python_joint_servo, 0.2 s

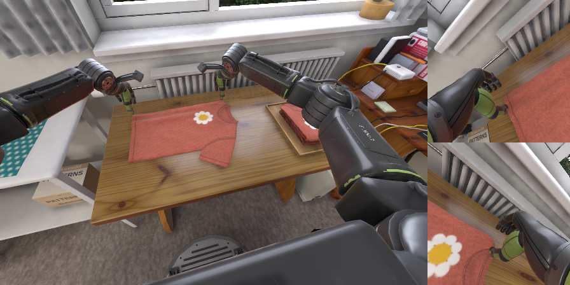R joints 79 29 -75 64 54 -63 40, 689 -197 76, 2 0 -100, 100 -2 2, 46, tips 15 16 124, 21 77 125, 4 78 125, -13 78 121, -28 80 109. L joints 90 26 -97 63 67 -54 45, 691 172 74, 2 0 -100, -100 1 -2, 46, tips 15 -16 124, 21 -77 125, 4 -77 125, -13 -78 122, -28 -80 109. Torso joints 284. Base. Head -14 52. Camera 98 -19 506, 60 -15 -79, -25 -97 0
right.servo_j([1.384, 0.506, -1.317, 1.125, 0.939, -1.103, 0.699])
right.gripper.move(0.046)
right.move_thumb(0.015, 0.016, 0.124)
right.move_index(0.021, 0.077, 0.125)
right.move_middle(0.004, 0.078, 0.125)
right.move_ring(-0.013, 0.078, 0.121)
right.move_little(-0.028, 0.080, 0.109)
left.servo_j([1.575, 0.462, -1.699, 1.094, 1.172, -0.946, 0.793])
left.gripper.move(0.046)
left.move_thumb(0.015, -0.016, 0.124)
left.move_index(0.021, -0.077, 0.125)
left.move_middle(0.004, -0.077, 0.125)
left.move_ring(-0.013, -0.078, 0.122)
left.move_little(-0.028, -0.080, 0.109)
torso.move(0.284)
base.move(0.000, 0.000, 0.000)
head.move(-0.248, 0.900)

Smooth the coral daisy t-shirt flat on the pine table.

right.servo_j([1.377, 0.580, -1.309, 1.295, 0.920, -1.170, 0.778])
right.gripper.move(0.047)
right.move_ring(-0.013, 0.078, 0.122)
left.servo_j([1.601, 0.538, -1.700, 1.261, 1.131, -0.997, 0.882])
left.move_index(0.021, -0.078, 0.125)
left.move_ring(-0.012, -0.078, 0.121)
